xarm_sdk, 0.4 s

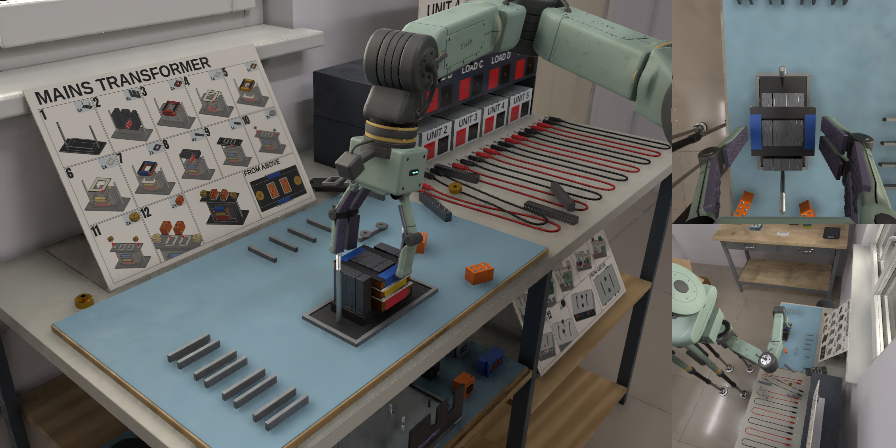R 567 229 88, 3 17 -98, 99 -14 0, 88. Base. Camera 168 894 512, 51 -74 -44, -83 -56 0
arm.set_servo_cartesian([567.5, 228.7, 88.0, 179.8, -10.1, 82.0])
arm.set_gripper_position(626)
base.move(0.0, 0.0, 0.0)

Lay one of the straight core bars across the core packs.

arm.set_servo_cartesian([607.2, 216.7, 115.2, 180.0, -8.9, 68.8])
arm.set_gripper_position(343)
base.move(0.0, 0.1, 0.0)
